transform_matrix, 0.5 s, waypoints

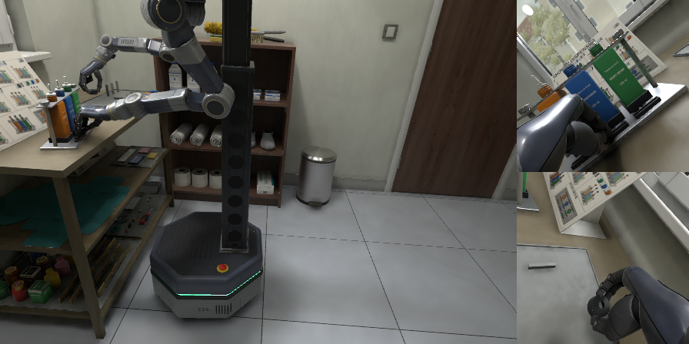R 588 -392 831, 0 0 -100, 79 61 0, 29, tips 15 25 124, 24 69 125, 6 69 125, -10 42 57, -22 41 51. L 439 51 790, 57 -2 -82, -82 2 -58, 0, tips 11 -48 121, 21 -48 125, 4 -53 127, -12 -47 121, -28 -49 110. Base. Camera -144 1173 1199, -5 -89 -45, -100 3 5
right matrix: -0.613 0.790 0.003 0.588 0.790 0.613 -0.002 -0.392 -0.003 0.001 -1.000 0.831; gripper: 0.029; thumb: 0.015 0.025 0.124; index: 0.024 0.069 0.125; middle: 0.006 0.069 0.125; ring: -0.010 0.042 0.057; little: -0.022 0.041 0.051
left matrix: -0.027 -0.818 0.575 0.439 -1.000 0.019 -0.020 0.051 0.005 -0.575 -0.818 0.790; gripper: 0.000; thumb: 0.011 -0.048 0.121; index: 0.021 -0.048 0.125; middle: 0.004 -0.053 0.127; ring: -0.012 -0.047 0.121; little: -0.028 -0.049 0.110
base: 0.000 0.000 0.000

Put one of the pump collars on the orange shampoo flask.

right matrix: -0.857 0.516 0.000 0.569 0.516 0.857 0.004 -0.287 0.001 0.003 -1.000 0.885; gripper: 0.013; thumb: 0.016 0.039 0.121; index: 0.023 0.062 0.123; middle: 0.006 0.062 0.123; ring: -0.011 0.042 0.056; little: -0.021 0.040 0.051
left matrix: -0.027 -0.821 0.570 0.438 -1.000 0.020 -0.019 0.051 0.005 -0.570 -0.821 0.786; thumb: 0.016 -0.047 0.122; index: 0.021 -0.043 0.124; middle: 0.004 -0.047 0.124
